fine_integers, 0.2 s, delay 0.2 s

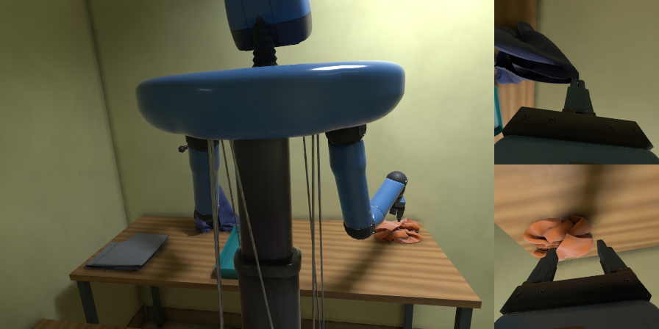R 510 -455 127, 41 0 -91, 1 100 1, 75. L 578 391 408, 80 13 -58, 58 1 81, 1. Base. Camera -842 -113 746, 95 20 -25, 19 -98 -7
50984,-45454,12674,126,27220,72,7500,57761,39097,40770,16177,17479,9684,118,0,0,0

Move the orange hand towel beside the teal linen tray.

51206,-46254,12794,70,27098,-12,7500,57719,39110,40825,16172,17464,9713,32,3,4,0
